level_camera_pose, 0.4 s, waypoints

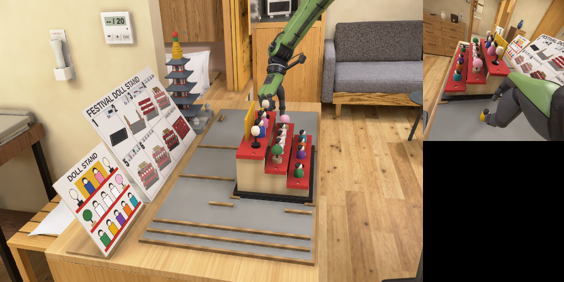R 185 495 1156, 18 97 -17, -71 1 -70, 20, tips 15 22 124, 15 71 125, 6 44 74, -10 40 66. Base. Camera 592, -3 45 89, 100 7 0
R546624539518597483429501430020t500500500i500500500m500500500r500500500 B500500500

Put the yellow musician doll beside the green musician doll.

R546632539516597484428501430020
